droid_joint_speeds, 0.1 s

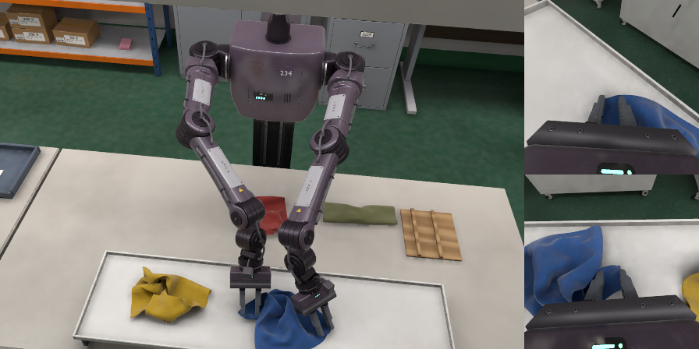R joints 86 0 -115 46 -43 -11 -45, 732 -8 883, 58 6 -81, 10 -100 -1, 28. L joints 80 -6 -120 15 -56 -13 -21, 763 200 883, 50 41 -76, 63 -78 0, 24. Torso joints 749. Base. Camera 1406 46 2130, -69 -4 -72, -9 100 3

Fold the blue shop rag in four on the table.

[-0.02, -0.03, 0.00, -0.07, 0.00, 0.02, 0.00, 0.81, -0.25, -0.43, 0.08, -0.95, 0.07, 0.17, -0.43, 0.80, 0.000, 0.000, 0.000, 0.00]
